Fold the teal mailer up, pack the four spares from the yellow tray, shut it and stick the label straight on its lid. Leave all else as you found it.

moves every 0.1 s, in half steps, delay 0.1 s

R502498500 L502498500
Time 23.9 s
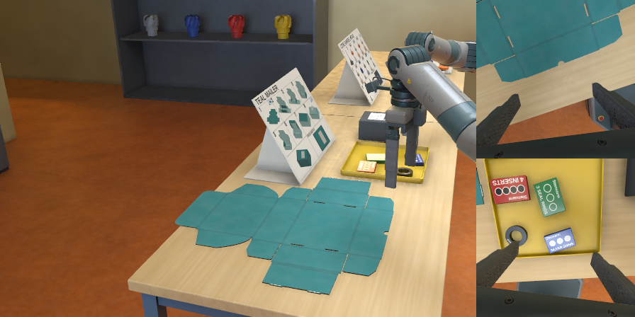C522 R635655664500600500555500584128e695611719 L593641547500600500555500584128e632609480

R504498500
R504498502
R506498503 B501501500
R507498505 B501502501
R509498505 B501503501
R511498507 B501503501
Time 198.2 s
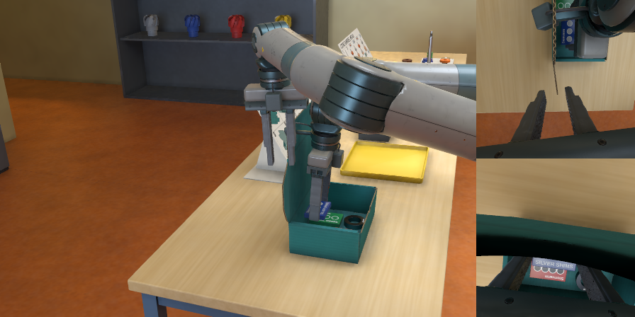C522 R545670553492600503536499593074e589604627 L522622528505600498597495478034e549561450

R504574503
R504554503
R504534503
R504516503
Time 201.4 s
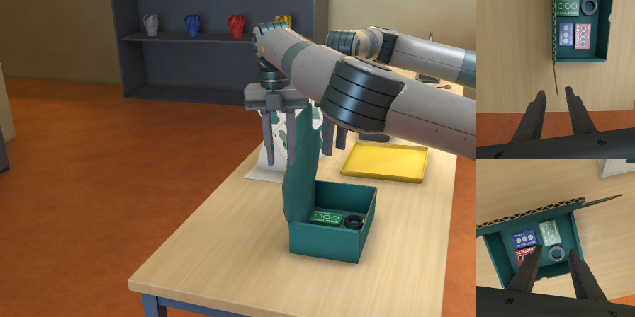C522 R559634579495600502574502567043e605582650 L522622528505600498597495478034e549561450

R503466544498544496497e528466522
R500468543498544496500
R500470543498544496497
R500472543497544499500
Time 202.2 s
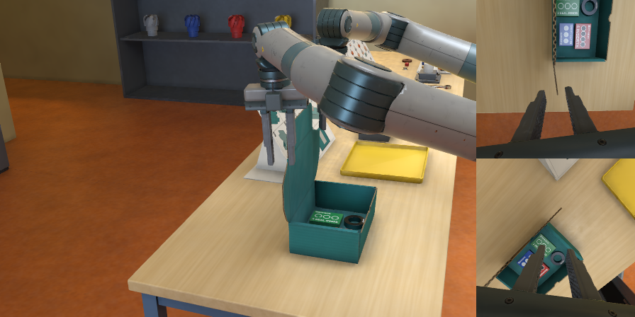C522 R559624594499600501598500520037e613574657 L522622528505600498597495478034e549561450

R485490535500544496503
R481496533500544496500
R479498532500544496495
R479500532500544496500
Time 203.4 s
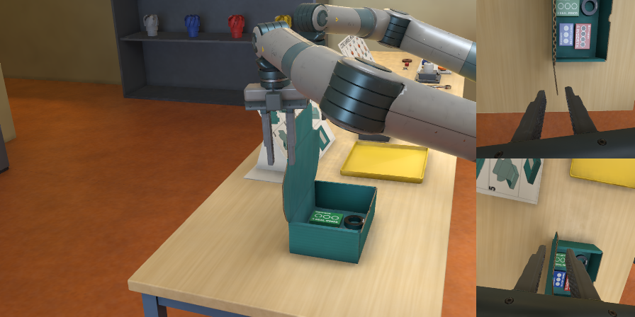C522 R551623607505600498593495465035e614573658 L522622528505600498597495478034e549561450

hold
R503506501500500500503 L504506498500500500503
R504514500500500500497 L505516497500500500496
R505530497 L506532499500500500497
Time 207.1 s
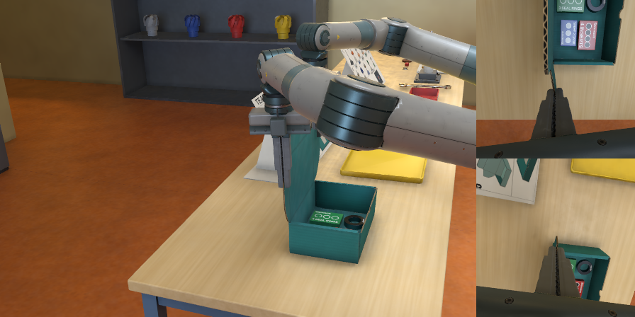C522 R552635606504600499592496462002e614579660 L524635528504600498598496482002e548567448

R510500497500518500500 L520500498497462499500
R510502497500520500500 L522500499497458499500
R509502495500520500500 L521500500497456499500
R511502494500520500500e502494499 L522500502497456499500e506486506
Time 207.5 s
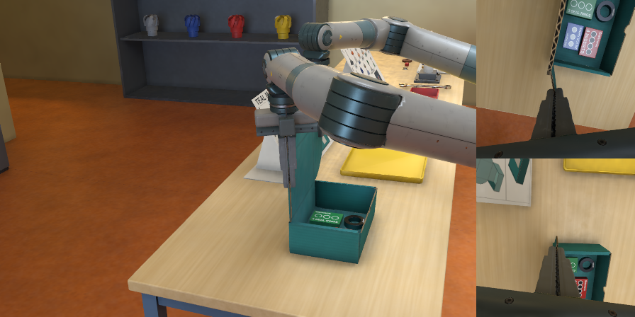C522 R553635606504600499588496452002e615579661 L527635528504600499600497506002e548566447

R511502494499520498500 L522500504497456499500
R512502496499520498500 L522500506497456499500
R511502494499520498500 L522500506497456499500
R511502494502520499500 L520500507497456499500
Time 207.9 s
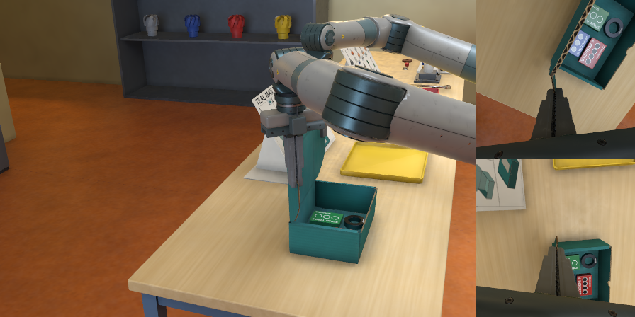C522 R554635605504600499581496442002e616577661 L531635528504600498595497532002e550563447

R511502494502520499500 L519498510497456499500
R510500493502520499500 L519498510497456499500
R510500493499522498500 L518496513498456501500
R511500494499522498500 L517496516498456501500e502482517
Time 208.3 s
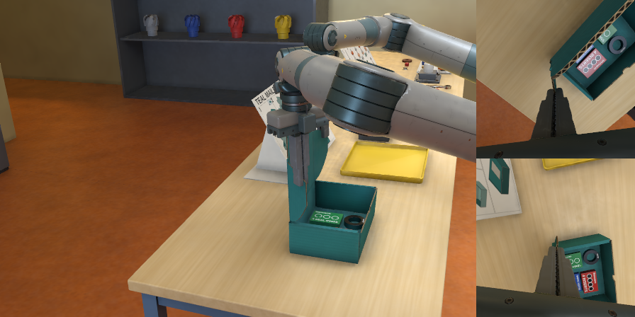C522 R555635604503600499575497434002e616577661 L533635530504600498585498553002e550561448

R510500493499520498500 L516496517498456501500
R510500493502520499500 L515498515500456500500
R510500493502520499500 L517498514500456500500
R510500490502520499500 L517498514500456500500
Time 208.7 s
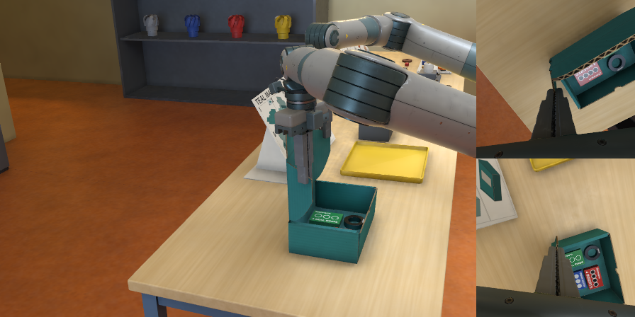C522 R557635603504600499565497424002e616576661 L536635532504600498565499576002e551558451

R510500490499520498500 L515498515497456499500e503484523
R510500490499520498500 L514498517497456499500
R509500491499520498500 L512498518497456499500
R506500490502520499500 L510496518498456501500
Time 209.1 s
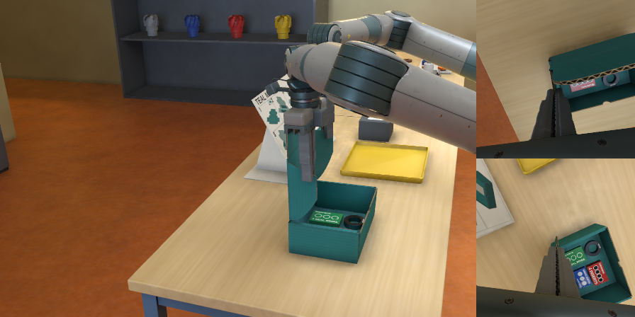C522 R558635601504600499555497417002e617575661 L538635535504600498543500590002e552555454

R506498490501520497500 L507496517498456501500
R505498488501520497500 L507496517498456501500
R506498490499520498500 L505496518498456501500
R506500490500520500500 L503498519499456503500e504484525
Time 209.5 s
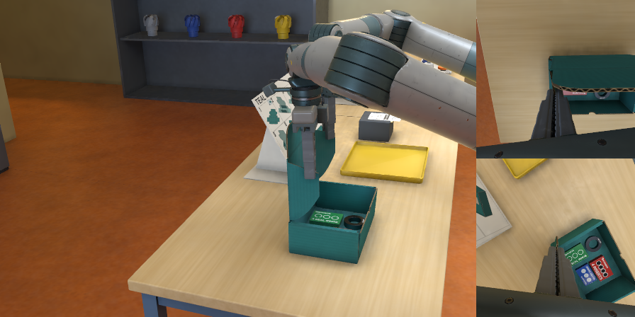C522 R559635600504600499545497411002e616574660 L539635538505600498518502598002e552553458

R506500490500520500500 L503498519499456503500
R506500490500520500500 L502498520499456503500
R503498489500520500500 L499498519499456503500
R503498489500520500500 L496498518498456501500
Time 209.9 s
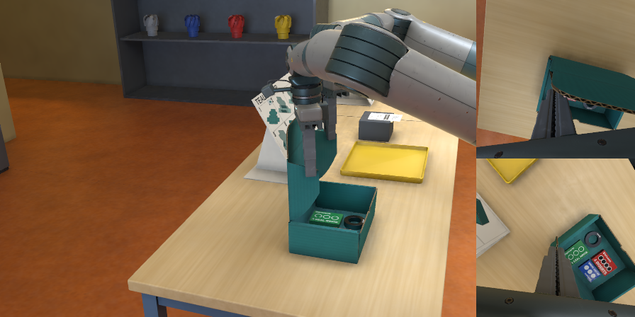C522 R559635599504600499534498406002e616573660 L540635542504600498491502600002e553550462

R504498491500522500500 L496498518498456501500
R506498490500520500500 L498498517498456501500e506486528
R506498490500520500500 L498498517499458503500
R505498493500518500500 L497498515499460503500
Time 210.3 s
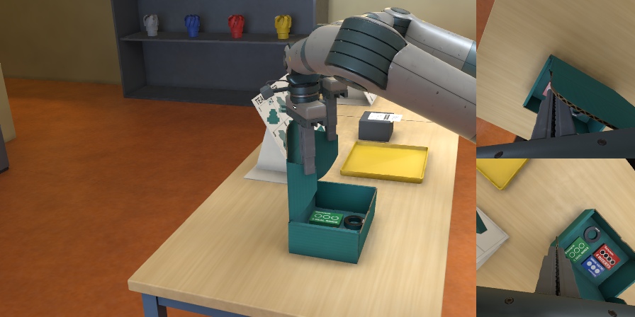C522 R560635597504600499522498403002e616572659 L539635545505600498466503594002e554548466

R503498494499516498500 L496498514498466501500
R503496494499512498500 L496498509498474501500
L497498506498484501500
R503498496500504500500 L499498503499492503506
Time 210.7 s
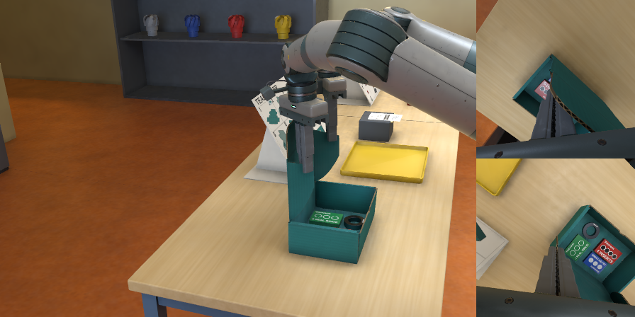C522 R560635596504600499514498401002e616572659 L538635547505600498449504586003e555547468

hold
L503498501501498502506
hold
hold
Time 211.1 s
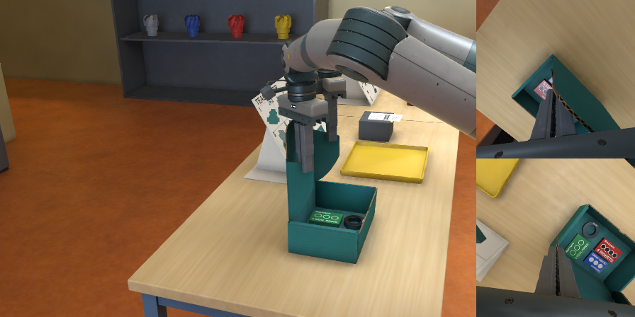C522 R560635596504600499512498401002e616572659 L538635547504600498447504585003e555546468

hold
L501498502500496500490
R503498496500500500500 L499498503498494501500
hold
R503498496500502500500
R502498495 L502500499501504502500
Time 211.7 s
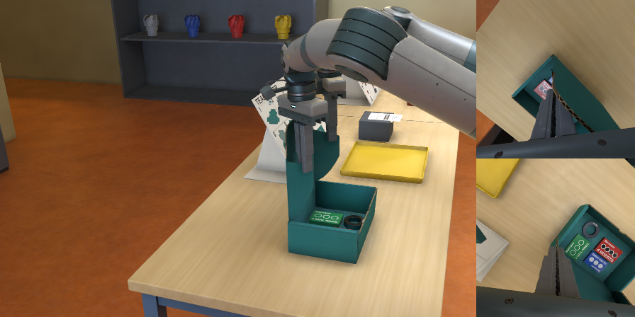C522 R560635596504600499512499401002e615572658 L537635548505600498447504584003e555546469

R502498495500502500500 L506500494501514502500
R502498495500504500500 L509500491503524501500
R502498495500506500500 L509500486502532499500
R501498493500510500500e497494495 L510500481501538497500e492512486
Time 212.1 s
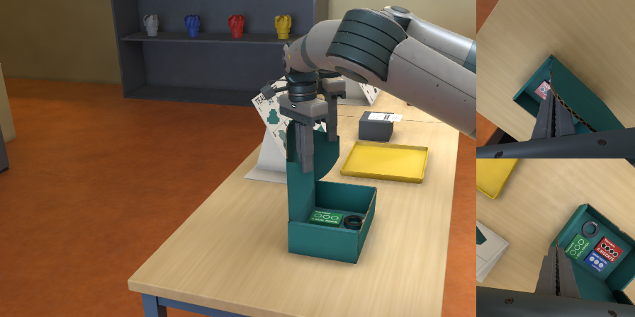C522 R560635596504600499509499400002e615572658 L538635547503600499455503589002e554547466

R501498493499514498500 L509498479501540497500
R501498493500516500500 L509498479501542497500
R502498492500518500500 L509498479501542497500
R502498492500520500500 L507498480501542497500
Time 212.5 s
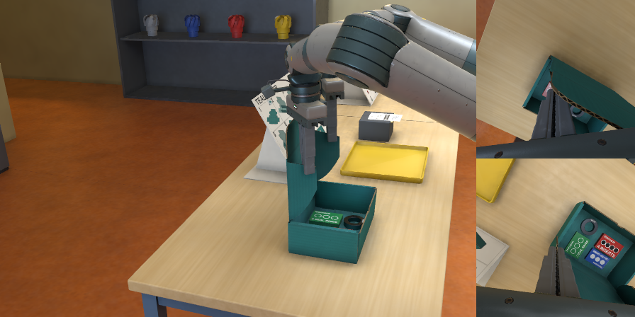C522 R560635595504600499501499400002e615570657 L539635544503600499478502598002e553549463

R501498490500522500500 L506498481501542497500
R501498488500524500500 L503498480501542497500
R502498487502526499500 L501500481501542497500
R501498486502528499500 L500500479501542497500e494516485
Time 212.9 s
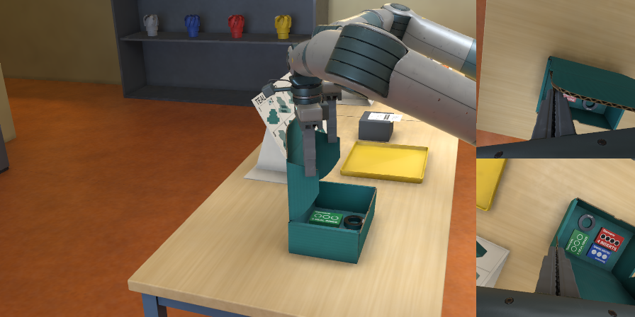C522 R560635593504600499488499401002e614569656 L539635540503600499504501600002e552552458

R501498486502532499500 L498502480501544497500
R500498484500534500500 L496502480502544499500
R500498484500536500500 L494502481501542497500
R498498483502538499500 L492502481501540497500
